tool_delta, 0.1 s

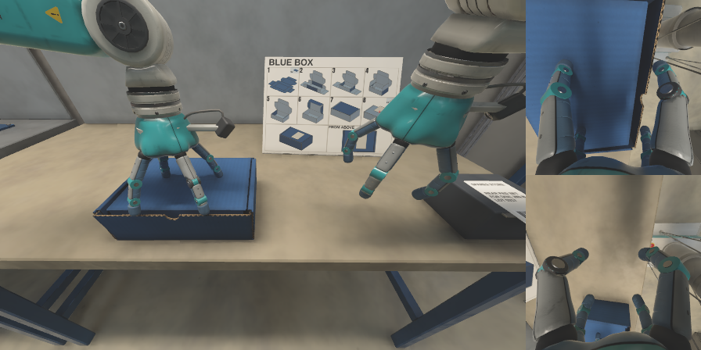R 184 158 222, 0 98 17, -72 12 -68, 90, tips 0 -52 123, 52 0 123, 0 52 123, -52 0 123. L -141 199 234, 0 100 -9, 72 -6 -70, 126, tips 0 73 123, 74 0 123, 0 -74 123, -73 0 123. Base. Head 0 36. Camera 1089, 0 59 81, 100 0 0

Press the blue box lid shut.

R503499503503498494488t500508499i491500500m500491500r509500500 L499501500499499500500t500500500i495500501m500505502r501500500 B500500500
